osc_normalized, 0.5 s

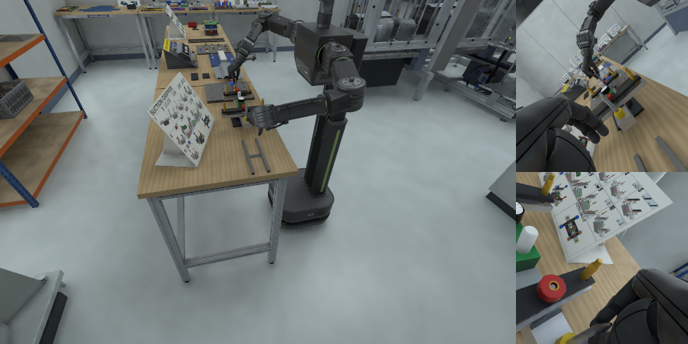R 446 -216 1032, 1 2 -100, 93 37 1, 0, tips 8 31 105, 14 45 106, 6 37 59, -8 35 53, -18 33 47. L 446 356 1070, -1 -34 -94, -1 94 -34, 52, tips 13 -7 105, 20 -71 106, 6 -72 105, -9 -34 55, -18 -33 50. Base. Camera 655 1177 1595, -19 -71 -67, -97 24 2

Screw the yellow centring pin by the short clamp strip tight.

[-0.002, -0.001, 0.001, 0.000, 0.000, 0.000, 0.85, -0.066, -0.089, 0.020, 0.022, 0.086, 0.017, 0.000, 0.000, 0.000, 0.000, 0.000, 0.000, 0.000, 0.000, 0.000, -0.002, -0.001, 0.001, 0.000, 0.000, 0.000, -0.29, 0.000, 0.000, 0.000, 0.000, 0.000, 0.000, 0.000, 0.000, 0.000, 0.000, 0.000, 0.000, 0.000, 0.000, 0.000, 0.000, 0.000, 0.000]
